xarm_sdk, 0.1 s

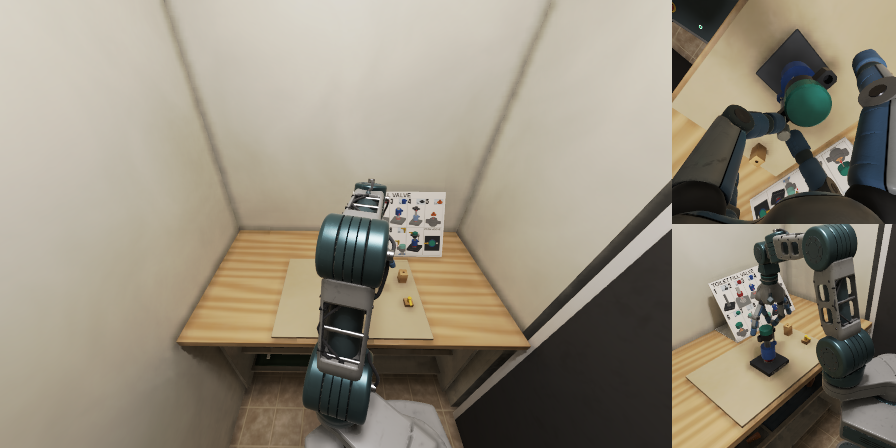R 518 -36 202, 3 0 -100, 98 -18 3, 8, tips 0 -12 156, 98 0 155, 0 15 156, -97 0 156. Base. Camera 26 147 755, 79 -15 -60, -18 -98 0
arm.set_servo_cartesian([518.0, -36.0, 202.3, 178.5, 0.0, 79.9])
arm.set_gripper_position(40)
arm.move_thumb(0.0, -11.5, 156.3)
arm.move_index(97.5, 0.0, 155.3)
arm.move_middle(0.0, 15.0, 156.4)
arm.move_ring(-97.3, 0.0, 155.9)
base.move(0.0, 0.0, 0.0)

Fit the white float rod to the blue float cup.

arm.set_servo_cartesian([517.9, -36.9, 197.2, 178.5, 0.0, 79.9])
arm.set_gripper_position(0)
arm.move_thumb(0.0, 1.1, 149.1)
arm.move_index(97.6, 0.0, 155.2)
arm.move_middle(0.0, -5.8, 143.6)
arm.move_ring(-98.0, 0.0, 155.3)
base.move(0.1, 0.0, 0.0)
